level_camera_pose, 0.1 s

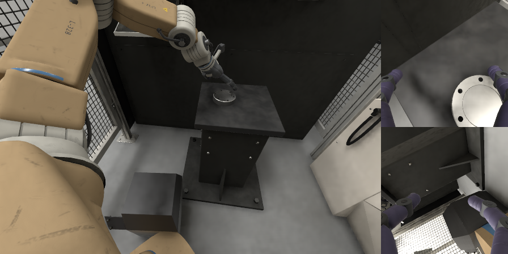R 278 614 26, -25 23 94, -39 87 -31, 66, tips 0 -42 146, 0 41 146. L 125 320 599, 48 73 49, 72 0 -70, 118, tips 0 68 146, 0 -67 147. Head 53 44. Camera 865, 0 70 72, 100 0 0
R570654256475523594461587469066t500500500i500500500 L531580400548573549572500430118t500500500i500500500 E500500

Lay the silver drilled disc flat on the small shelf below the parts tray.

L530578392548573549572500430118t500500501
